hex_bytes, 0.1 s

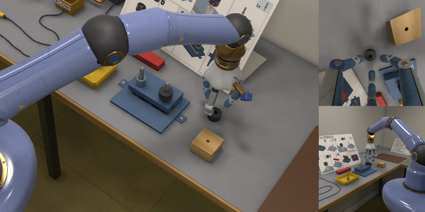R 226 1043 862, -1 100 -1, -100 -1 -3, 43, tips 0 -30 147, 26 15 147, -25 14 146. Base. Camera 1104, 6 78 63, 100 -8 0

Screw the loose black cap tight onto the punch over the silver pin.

7FD7F4837800800800A2F800800800800800800800800800800800800
